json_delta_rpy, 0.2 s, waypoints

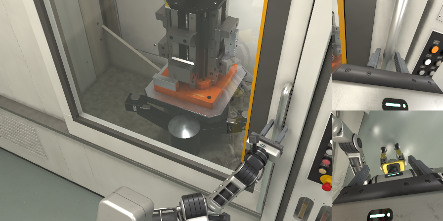R 279 0 1362, 0 0 -100, 0 -100 0, 110. L 670 260 1458, 80 57 16, 58 -81 0, 40. Camera 115 -474 2421, 16 69 -71, 96 -28 -5

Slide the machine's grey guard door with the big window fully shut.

{"right": {"position": {"x": 0.2, "y": -0.1, "z": 0.0}}, "left": {"position": {"x": -27.7, "y": -23.9, "z": -7.2}, "grip": 0.41}}
